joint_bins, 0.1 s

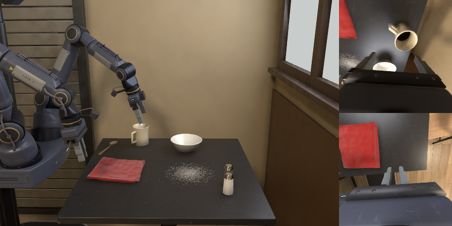R joints -22 -1 -33 123 -23 45 3, 357 -299 885, 18 3 -98, -3 -100 -4, 20. L joints -23 30 -5 96 -36 51 36, 522 133 898, 28 10 -95, 1 99 11, 110. Torso joints 411. Camera 687 -1366 1365, -2 96 -29, 100 2 -1

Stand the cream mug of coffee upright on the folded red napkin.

129 127 128 126 128 131 125 46 123 129 124 128 127 130 144 255 128
